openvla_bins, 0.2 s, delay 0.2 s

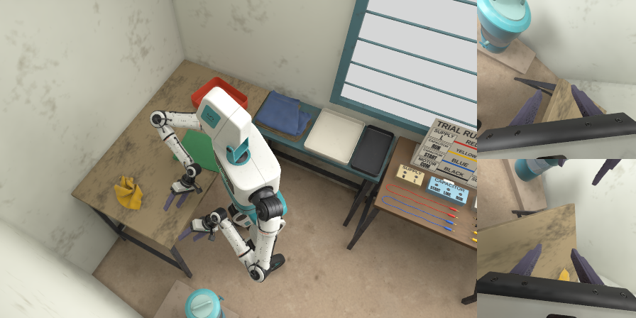R -346 249 1880, -49 75 44, -61 7 -79, 76. L -251 393 1786, -62 53 58, -75 -19 -63, 76. Base. Camera 2596, -4 -52 -85

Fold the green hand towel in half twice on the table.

128 128 128 128 128 128 151 128 128 128 128 128 128 151 103 128 128
